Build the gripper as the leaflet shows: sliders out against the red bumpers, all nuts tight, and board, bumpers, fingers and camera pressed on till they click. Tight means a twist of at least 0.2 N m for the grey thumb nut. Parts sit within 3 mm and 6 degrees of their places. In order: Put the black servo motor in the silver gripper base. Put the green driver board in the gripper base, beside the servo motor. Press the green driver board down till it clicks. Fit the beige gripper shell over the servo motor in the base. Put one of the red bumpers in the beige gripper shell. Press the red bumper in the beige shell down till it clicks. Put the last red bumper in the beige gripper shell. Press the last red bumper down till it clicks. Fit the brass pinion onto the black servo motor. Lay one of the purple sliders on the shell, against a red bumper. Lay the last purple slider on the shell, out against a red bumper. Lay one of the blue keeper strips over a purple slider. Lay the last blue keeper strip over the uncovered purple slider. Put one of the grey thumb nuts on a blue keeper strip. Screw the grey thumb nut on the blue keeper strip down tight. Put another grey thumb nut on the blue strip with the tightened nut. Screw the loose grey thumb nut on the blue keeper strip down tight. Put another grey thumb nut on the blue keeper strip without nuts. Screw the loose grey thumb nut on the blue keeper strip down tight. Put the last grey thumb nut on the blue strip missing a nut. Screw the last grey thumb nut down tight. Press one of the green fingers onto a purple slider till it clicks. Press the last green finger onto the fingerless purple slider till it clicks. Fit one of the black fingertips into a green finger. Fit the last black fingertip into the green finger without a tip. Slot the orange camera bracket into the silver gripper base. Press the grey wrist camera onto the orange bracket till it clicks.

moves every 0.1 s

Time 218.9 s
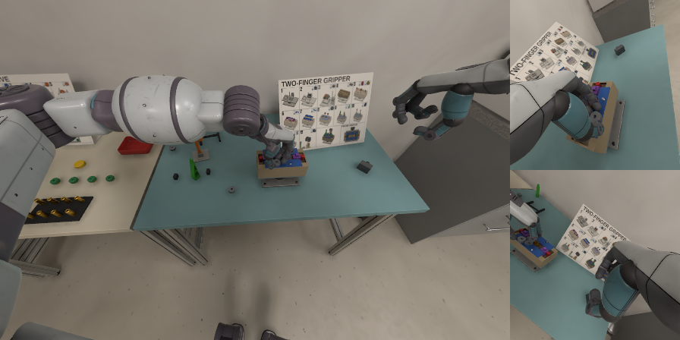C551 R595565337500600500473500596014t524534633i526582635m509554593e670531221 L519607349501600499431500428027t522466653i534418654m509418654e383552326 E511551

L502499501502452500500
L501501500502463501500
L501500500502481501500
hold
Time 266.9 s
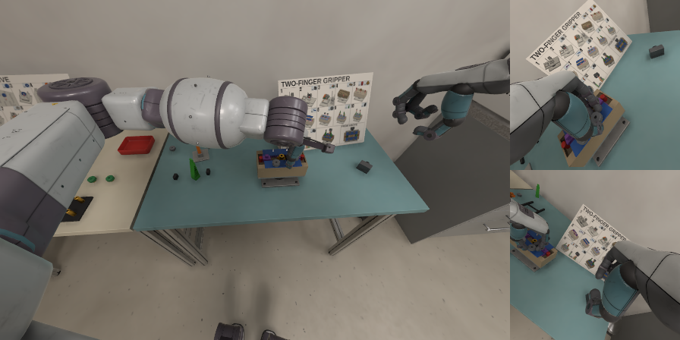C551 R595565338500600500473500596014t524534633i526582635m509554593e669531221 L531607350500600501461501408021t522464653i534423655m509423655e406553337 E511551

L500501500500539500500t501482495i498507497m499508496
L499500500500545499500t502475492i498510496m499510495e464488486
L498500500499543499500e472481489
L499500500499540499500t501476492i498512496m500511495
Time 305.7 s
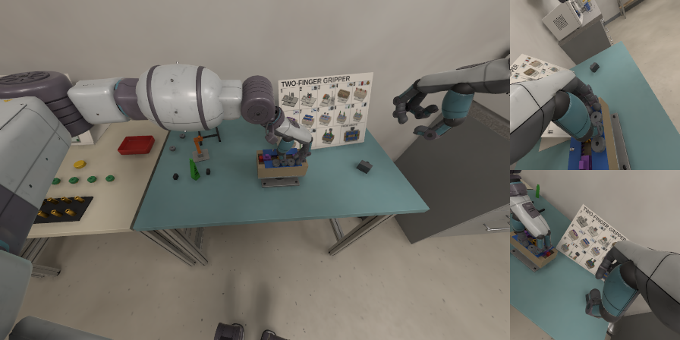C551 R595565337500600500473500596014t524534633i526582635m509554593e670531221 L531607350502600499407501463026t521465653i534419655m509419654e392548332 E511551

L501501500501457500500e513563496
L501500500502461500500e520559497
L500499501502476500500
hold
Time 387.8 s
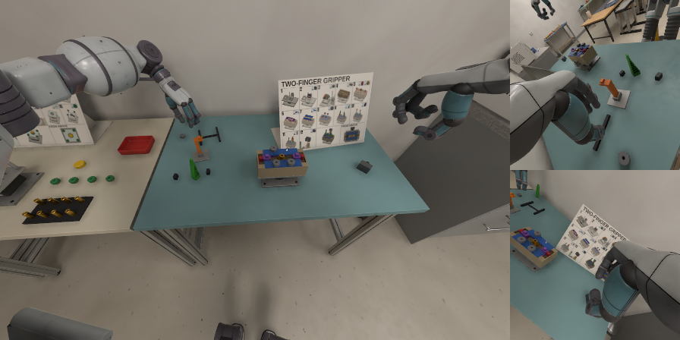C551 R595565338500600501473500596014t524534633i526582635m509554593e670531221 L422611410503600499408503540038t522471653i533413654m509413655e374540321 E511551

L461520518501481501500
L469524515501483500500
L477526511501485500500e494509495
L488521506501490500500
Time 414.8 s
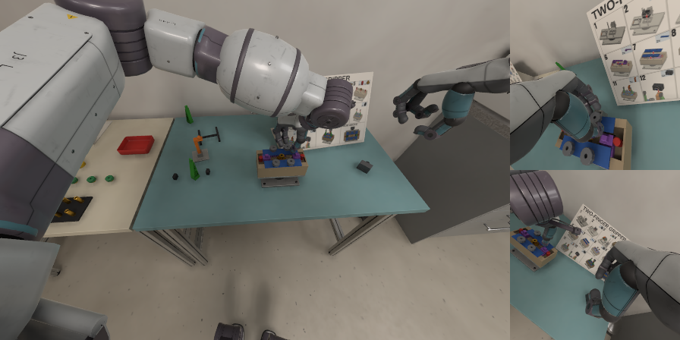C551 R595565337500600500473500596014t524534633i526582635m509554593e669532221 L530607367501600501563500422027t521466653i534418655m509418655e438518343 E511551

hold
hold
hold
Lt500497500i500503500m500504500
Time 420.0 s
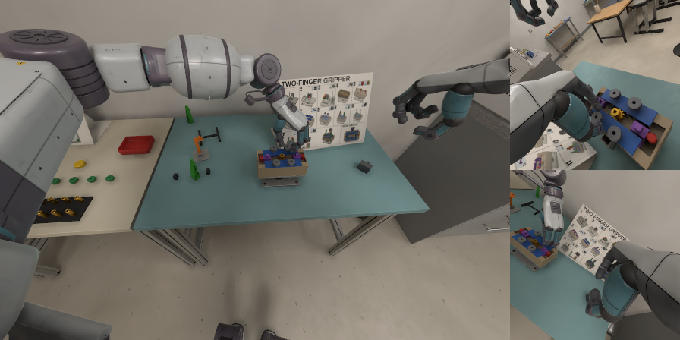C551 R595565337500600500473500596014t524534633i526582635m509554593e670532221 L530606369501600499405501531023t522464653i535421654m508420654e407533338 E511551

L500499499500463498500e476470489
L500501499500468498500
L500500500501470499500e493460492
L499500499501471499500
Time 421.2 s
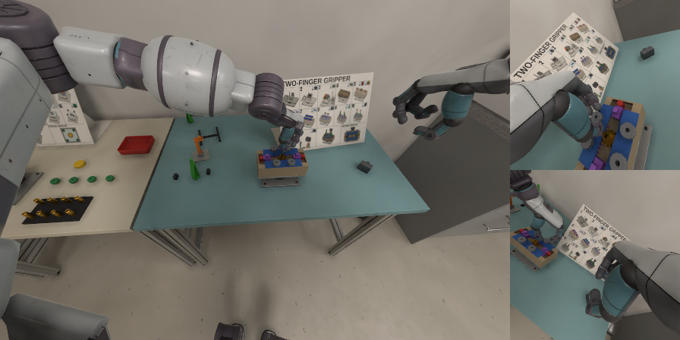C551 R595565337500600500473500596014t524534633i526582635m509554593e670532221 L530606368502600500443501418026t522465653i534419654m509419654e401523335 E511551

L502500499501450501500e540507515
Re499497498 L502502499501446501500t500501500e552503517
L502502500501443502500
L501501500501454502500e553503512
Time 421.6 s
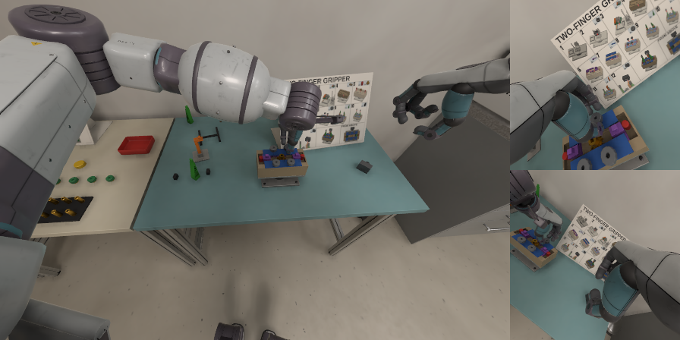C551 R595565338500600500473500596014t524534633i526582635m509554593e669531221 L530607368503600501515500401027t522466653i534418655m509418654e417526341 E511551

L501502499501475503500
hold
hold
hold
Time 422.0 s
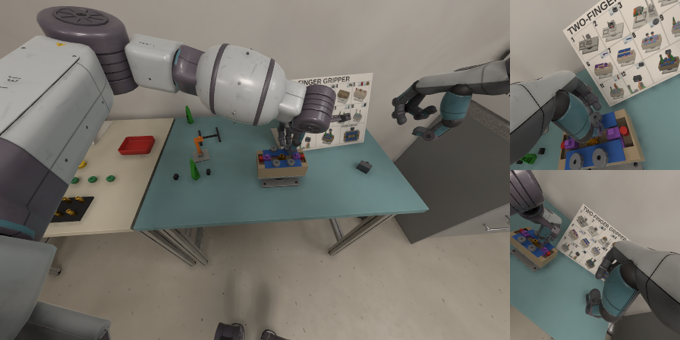C551 R595565338500600500473500596014t524534633i526582635m509554593e670531221 L531608368500600502527501404027t522466653i534418655m509418654e426527343 E511551

Li500503500m500502500
L500500500499501500500t500496501i500506500m500505500
Li500506500
L500500500500505500500i500505500m500505500
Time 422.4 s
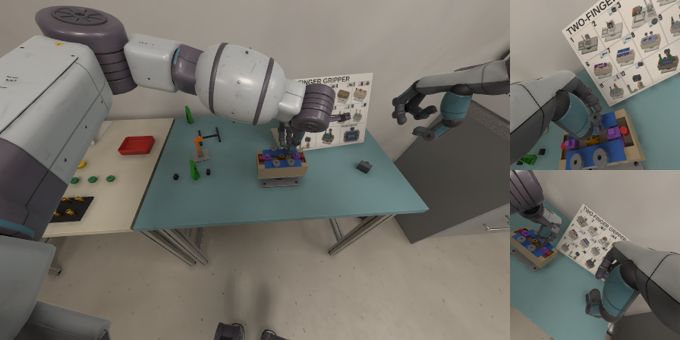C551 R595565338500600500473500596014t524534633i526582635m509554593e669531221 L530608368500600501526501403021t522463654i534423655m509422655e425527343 E511551

L499500500500523500500t500499500i500502500m500501500
L499500500500543500500t500490497i499505498m500505498e455497490
L498500499500553499500t501482494i498508497m499508496e443495485
L498500499500555499500t501481494i498508497m499508496
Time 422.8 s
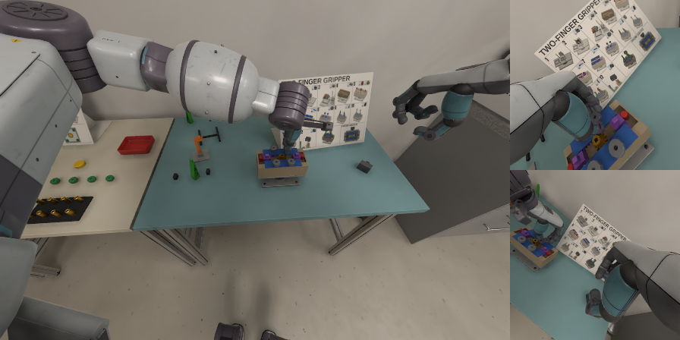C551 R595565337500600501473500596014t524534633i526582635m509554593e670532221 L530607367500600501469501405017t523461653i534425655m509423654e412525340 E511551

L498499501500549499500e458496485
L499500501499543499500i499509497m500509497e472487488
L499500501499539498500t500483495e481483490
L499499501499535498500m500509497
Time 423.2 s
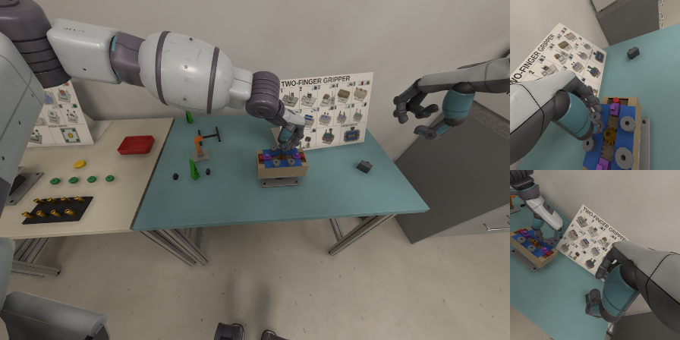C551 R595565337500600501473500596014t524534633i526582635m509554593e669531221 L530607368501600501421502439016t523461653i534426654m509423654e400520335 E511551

L499500501499531498500
L499500502499528499500
L500500502499527499500
L501500502499527500500t499484495i498507498m500508497e499525503
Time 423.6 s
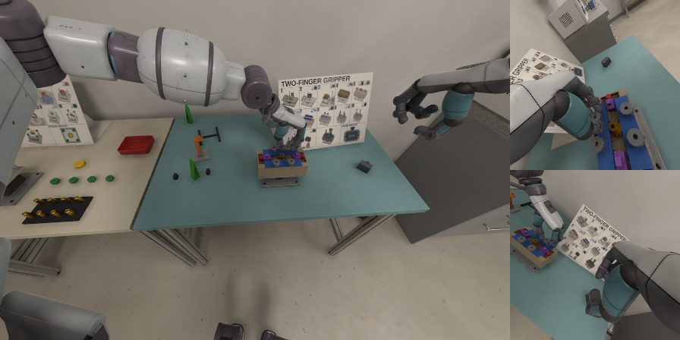C551 R595565337500600500473500596014t524534633i526582635m509554593e669531221 L530607368503600501404503474016t523461653i534426654m508424654e398520334 E511551

L501500502500528500500m500507497e498544504
L501500502499530499500t499485495e500552504
L500500502499531499500
L501500502499535500500
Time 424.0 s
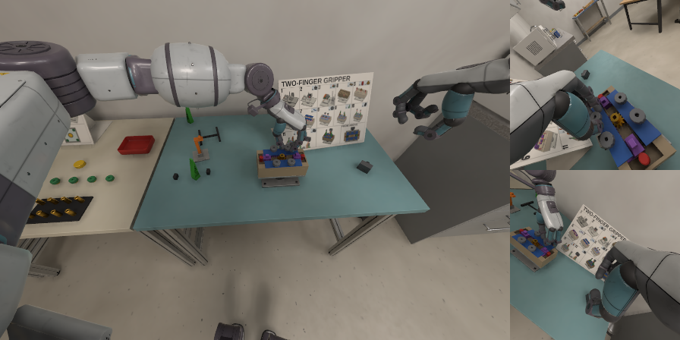C551 R595565337500600500473500596014t524534633i526582635m509554593e670531221 L530607368503600500401503515016t523461653i534425655m509423654e399537335 E511551

L502500501500541500500
L502500501500546500500e539519513
L502500502500551501500t498484495i499508497m500508497
L502500502500556502500e562506516
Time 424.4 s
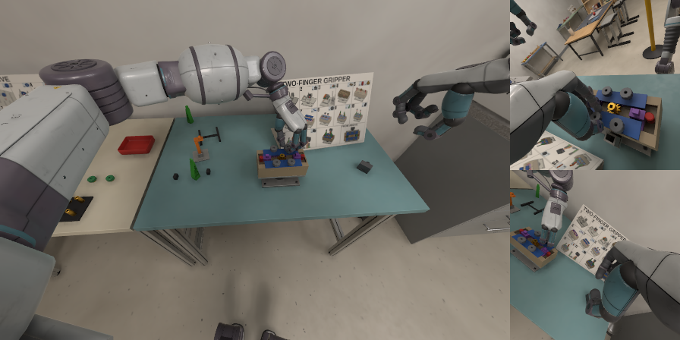C551 R595565337501600500473500596014t524534633i526582635m509554593e670531221 L530607368504600499431503572016t523461653i534425654m509423654e412545340 E511551

L503500501499559502500e568501514
L503500501500560502500
L503500500500560502500t499483495e565493507
L503500500500558502500e558478504
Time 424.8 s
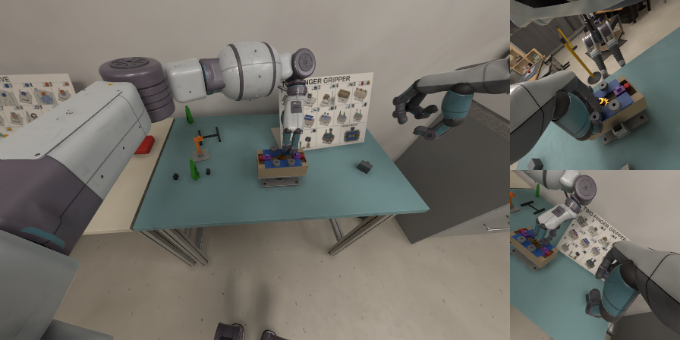C551 R595565337501600500473500596014t524534633i526582635m509554593e670531221 L530608368503600498506502600016t522461653i535426654m509423654e437545344 E511551

L503499500500539502500e540475502
L502499499500517502500
hold
L501500499
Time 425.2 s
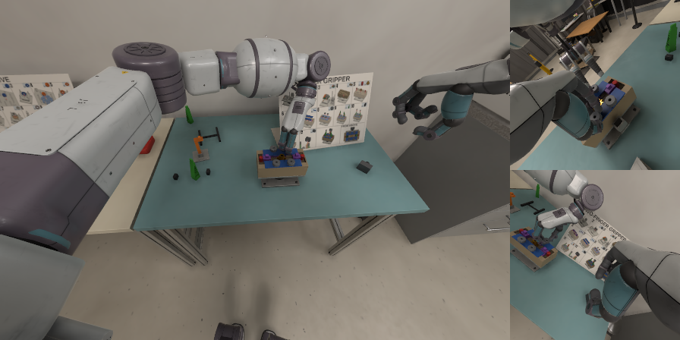C551 R595565338500600500473500596014t524534633i526582635m509554593e670531221 L530608368501600497530503595016t522461653i535426654m509423654e446540345 E511551

L502500499501500501500
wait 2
Lt499491498i499505499m500505498
Lt500499500i500501500m500501500
L501500499500499500500t500501500i500499500m500499500
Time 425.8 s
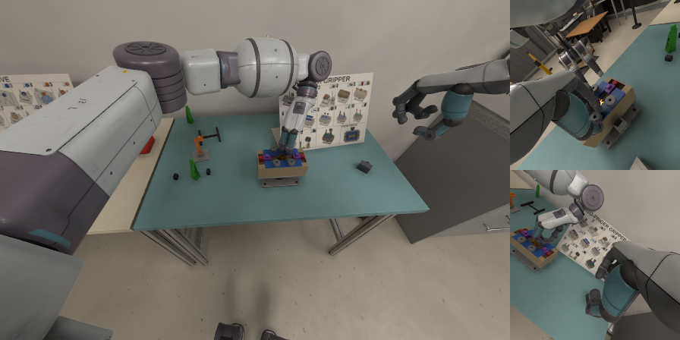C551 R595565338500600500473500596014t524534633i526582635m509554593e670531221 L530608368501600498530502595018t522462653i535425655m509423655e447539345 E511551

L501500499500495500500
L501500499500477500500t500500499i500499500m500499500e482503500
L501499500500457500500t500501500i500499500m500499500
L499498500500445499500t499502500i500497500m500497500e448504497
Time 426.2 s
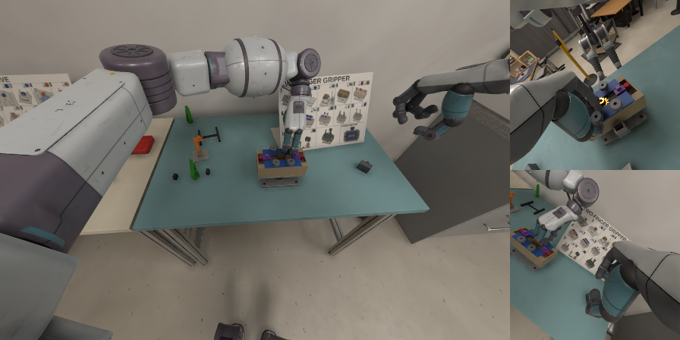C551 R595565337500600500473500596014t524534633i526582635m509554593e669531221 L531607368500600498491502600022t522464653i535422655m509421655e440540345 E511551

L498497500499441499500i499497499
L497497500499440498500t500502500e433497489
L498499499500441498500t500501500i499498500m500499500
L499498499500445498500e439486484
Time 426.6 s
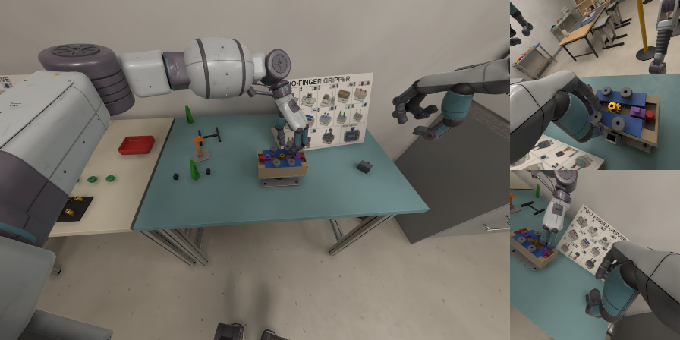C551 R595565338500600501473500596014t524534633i526582635m509554593e670531221 L530607369500600499421501562026t522466653i534419654m509419655e416539341 E511551

L499499499500449497500
L499499500500455497500e461476486
L499499499500463498500
L500499499501468499500
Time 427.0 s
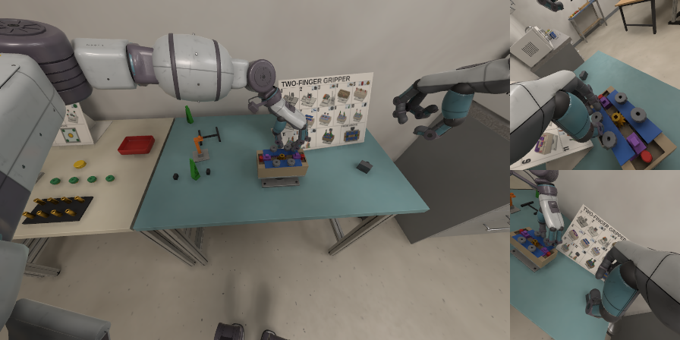C551 R595565338500600500473500596014t524534633i526582635m509554593e670531221 L530606369502600499400502508027t522466653i534419654m509419655e401530336 E511551

L500500499501470499500e492466493
L500500499501471499500
L499500499501473499500
Re500500499 L500500499501474499500e500482497
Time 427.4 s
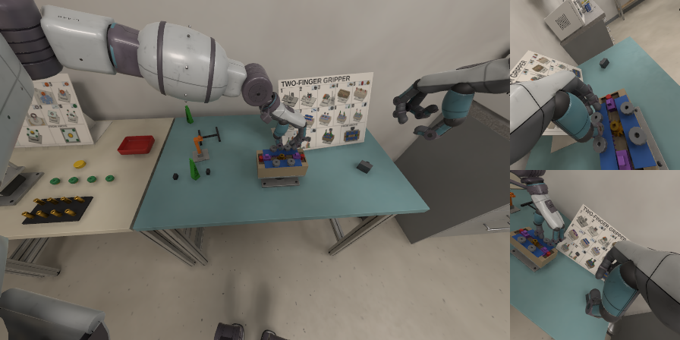C551 R595565337500600500473500596014t524534633i526582635m509554593e669531221 L530606368502600500405502469027t522466653i534419654m509419655e400516334 E511551

L500500499500475499500e497503499
L501500499500474500500e495523502
L500500500501469500500e496530503
L500500501501464500500
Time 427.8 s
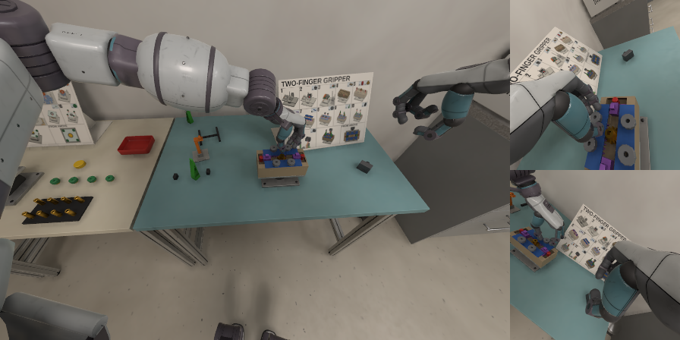C551 R595565338500600500473500596014t524534633i526582635m509554593e670532221 L530607368502600500425502434027t522466653i534419654m509419655e398522334 E511551

L501499501501461500500
L502502499501456501500e530508513
L502501499501450501500e544504516
L502501500501445501500e555503517
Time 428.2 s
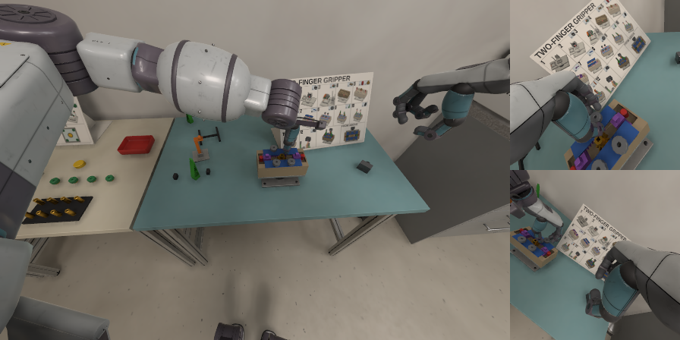C551 R595564337500600500473500596014t524534633i526582635m509554593e670531221 L530607367503600500479500402027t522466653i534419654m509419655e408526338 E511551

L501501501501443502500e562504516
L501500500501457502500
L500502498501479503500
hold
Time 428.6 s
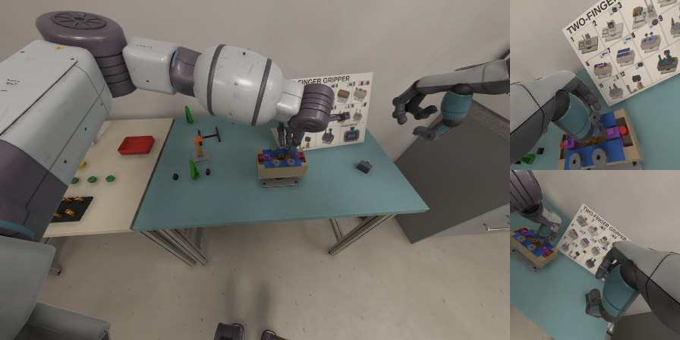C551 R595565338500600500473500596014t524534633i526582635m509554593e669531221 L530608367501600501527501404027t522466653i534419654m509419655e424528343 E511551

hold
hold
Lt500498500i500502500m500503500
L501501501500501500500t500495500i500504500m500505500
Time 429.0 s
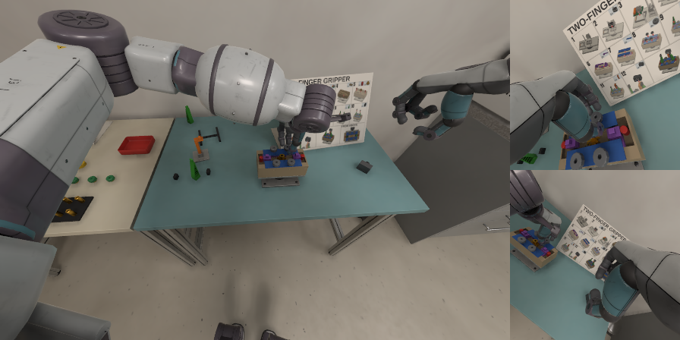C551 R595565338500600500473500596014t524534633i526582635m509554593e670531221 L530608368500600501527501404025t522465653i534420654m509420655e425528343 E511551

Lm500505500
L500500500500505500500t499496500i500504500m500502500
L499500500500523500500t499500500i500502500e476495495
L499501500500543500500t500491498i499503499m500505498
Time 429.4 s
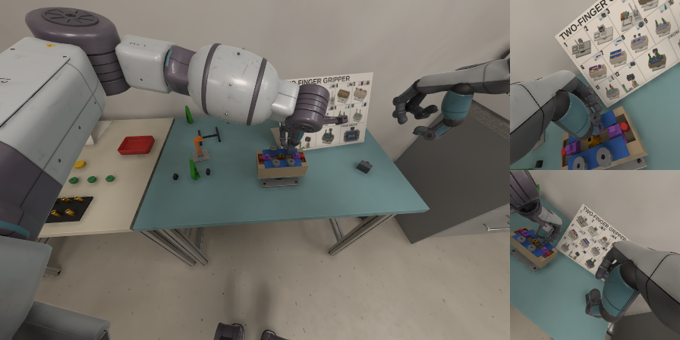C551 R595565337500600500473500596014t524534633i526582635m509554593e669531221 L530607368500600501507501400020t521463653i534424654m509422655e422527342 E511551

L498500500500553500500t502481494i498507497m500510496e444494485
L498500500499555499500t503476492i498509497m499512495
L499500501499549499500t502478492e458495485
L499500501499543498500t501478493i499510497m499512495e469486487
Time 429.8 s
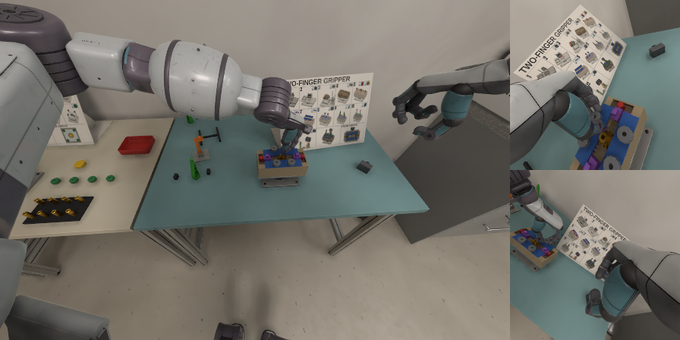C551 R595565338500600500473500596014t524534633i526582635m509554593e670531221 L530608368500600501440501420016t523460653i533424654m508424654e404525337 E511551

L499500501499539498500t500479493
L499500501499535499500
L499500501499531499500e493492496
L500500501499528499500
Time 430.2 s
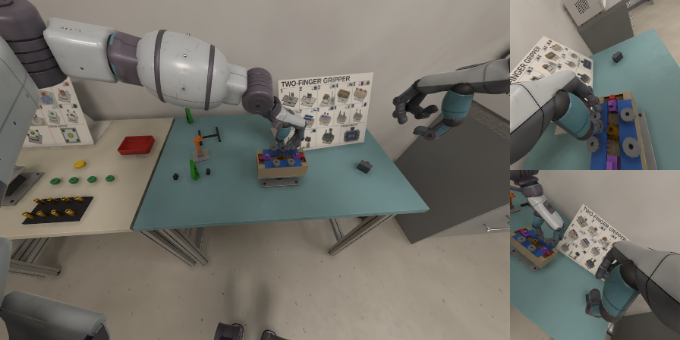C551 R595565337500600500473500596014t524534633i526582635m509554593e670531221 L530607368502600501410502456016t523460653i534425654m508424654e398520334 E511551

L500500502500528499500t499480493i498508497m500511496
L501500502500528499500m500510496e496528502
L501500502499530499500t499480494e498548504
L501500502499531500500i498508498e503552505
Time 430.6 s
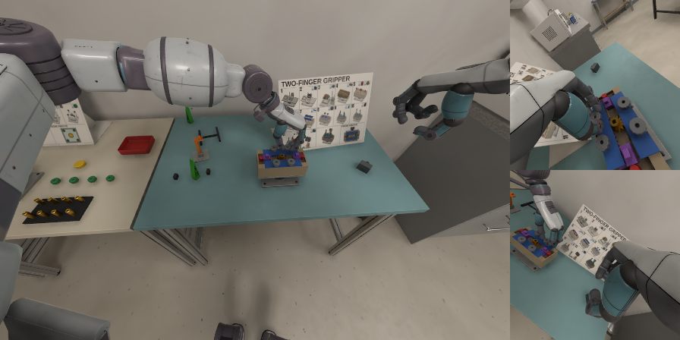C551 R595565337500600501473500596014t524534633i526582635m509554593e670531221 L530607368503600500400503495016t523461653i534425654m508424654e397529335 E511551

L501500501499532500500
L501499501499536500500
L502500501499542500500t498481494e532523511
L502500502499548500500t498482494i499508497
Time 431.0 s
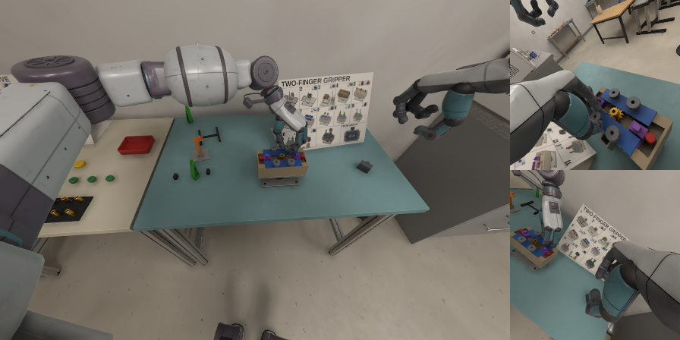C551 R595565337500600501473500596014t524534633i526582635m509554593e670531221 L530607368503600499411503546016t523461653i534425654m508424654e404543337 E511551

L502500501500553501500t498483494i499507497m500509496e553511515
L502501501500557501500t498483495m500509497
L503500501500559501500t498484495i498506498e568499514
L503500500500560502500t499483494i498507498m500510496
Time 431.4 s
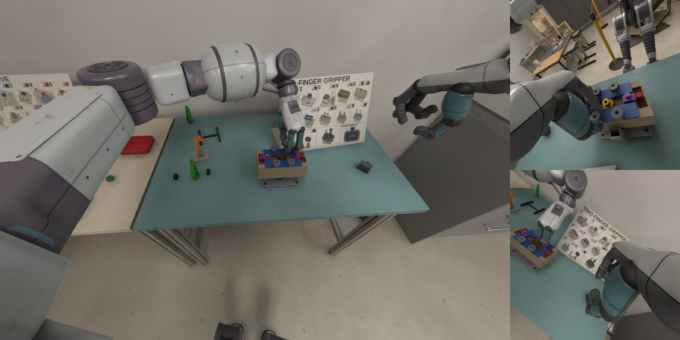C551 R595565338501600500473500596014t524534633i526582635m509554593e670531221 L530608368504600498470503595016t522460653i534425654m509423655e426547343 E511551

L503500500500560502500e565489507
L503500499500555502500e555477504
L503499499500535502500t499482494
Lt498480494i498508498
